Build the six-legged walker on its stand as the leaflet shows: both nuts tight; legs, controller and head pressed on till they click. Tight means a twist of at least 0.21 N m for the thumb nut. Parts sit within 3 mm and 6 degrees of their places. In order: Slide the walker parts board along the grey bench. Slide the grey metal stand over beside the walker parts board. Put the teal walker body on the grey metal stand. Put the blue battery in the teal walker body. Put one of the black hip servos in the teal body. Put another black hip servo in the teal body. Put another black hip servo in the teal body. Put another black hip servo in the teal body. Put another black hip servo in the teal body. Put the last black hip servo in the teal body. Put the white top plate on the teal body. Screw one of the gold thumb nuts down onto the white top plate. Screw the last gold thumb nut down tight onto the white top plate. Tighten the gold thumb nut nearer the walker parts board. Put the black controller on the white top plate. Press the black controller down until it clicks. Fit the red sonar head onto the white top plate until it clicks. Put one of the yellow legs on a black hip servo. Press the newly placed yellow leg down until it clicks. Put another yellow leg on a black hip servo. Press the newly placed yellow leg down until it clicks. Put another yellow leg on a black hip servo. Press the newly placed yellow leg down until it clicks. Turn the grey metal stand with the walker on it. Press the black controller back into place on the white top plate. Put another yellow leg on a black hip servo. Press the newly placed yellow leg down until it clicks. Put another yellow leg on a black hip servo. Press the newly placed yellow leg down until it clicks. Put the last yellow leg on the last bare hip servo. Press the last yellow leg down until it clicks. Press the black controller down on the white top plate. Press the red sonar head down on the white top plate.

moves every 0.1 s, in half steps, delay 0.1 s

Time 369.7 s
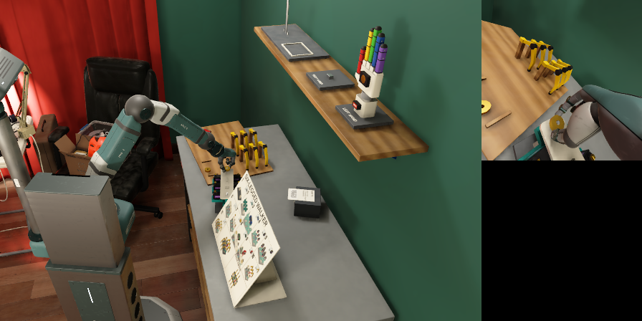C535 R489787640496600508586499551011t510528624i521564626m507545563e415677577

R501500494523532510500
R501500492523530508500t516526490
R501500494519526505500
R501500494517522505500
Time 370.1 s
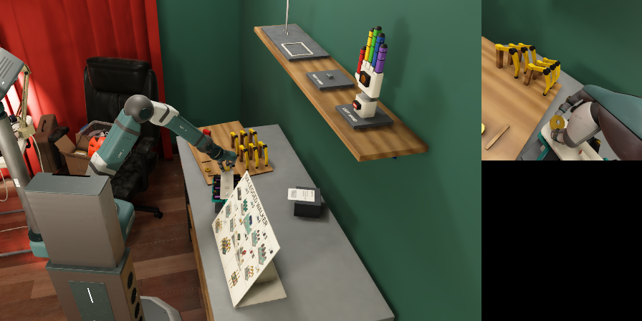C535 R489787639492597525595500530011t511529624i521565626m507545563e415676576

R503500494516518503500t517526490i499473489
R503500496512512502500
Ri495472487
R504500503502502500500t504522492i486482492
